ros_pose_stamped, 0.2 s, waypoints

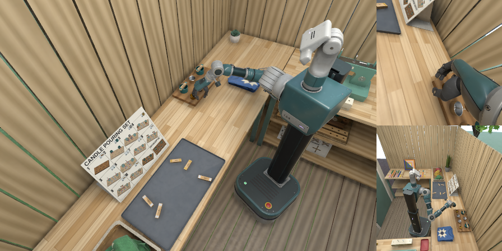R 176 -551 113, -2 0 -100, 87 -50 -2, 28, tips 15 25 124, 24 69 125, 7 69 125, -10 40 66, -21 39 59. Base. Camera 835 265 1187, -34 -51 -79, -78 62 -6
pose: {position: {x: 0.1757, y: -0.5512, z: 0.1131}, orientation: {x: -0.865, y: -0.502, z: 0.008, w: 0.005}}
gripper: {position: 0.0281}
thumb: {thumb_x: 0.0148, thumb_y: 0.0254, thumb_z: 0.1241}
index: {index_x: 0.0236, index_y: 0.0686, index_z: 0.1251}
middle: {middle_x: 0.0067, middle_y: 0.0685, middle_z: 0.1249}
ring: {ring_x: -0.0099, ring_y: 0.0399, ring_z: 0.0660}
little: {little_x: -0.0215, little_y: 0.0391, little_z: 0.0595}
base: {forward: 0.0000, left: 0.0000, turn_left: 0.000}

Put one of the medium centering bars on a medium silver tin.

pose: {position: {x: 0.2432, y: -0.4673, z: 0.1073}, orientation: {x: -0.780, y: -0.625, z: 0.002, w: 0.008}}
gripper: {position: 0.0276}
thumb: {thumb_x: 0.0149, thumb_y: 0.0252, thumb_z: 0.1242}
index: {index_x: 0.0235, index_y: 0.0680, index_z: 0.1259}
middle: {middle_x: 0.0066, middle_y: 0.0686, middle_z: 0.1249}
ring: {ring_x: -0.0099, ring_y: 0.0398, ring_z: 0.0660}
little: {little_x: -0.0208, little_y: 0.0390, little_z: 0.0588}
base: {forward: -0.0001, left: -0.0002, turn_left: 0.000}
